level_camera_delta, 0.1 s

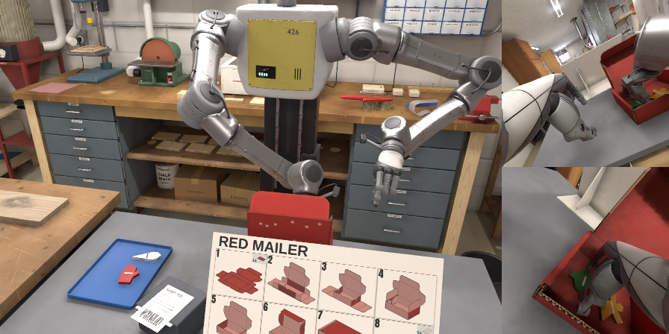R 151 716 901, -1 100 0, -11 0 -99, 29, tips 15 20 123, 17 80 124, 7 49 68, -11 47 60. L 336 574 980, -26 89 -37, 18 42 89, 34, tips 13 -16 134, 16 -86 136, 7 -47 81, -11 -44 72. Base. Camera 1568, 0 43 90, 100 1 0

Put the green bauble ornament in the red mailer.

R500499500500500500485t501511498i501487496m500500501r500499501 L500500500t500500500i500500500m500500500r500500500 B500500500
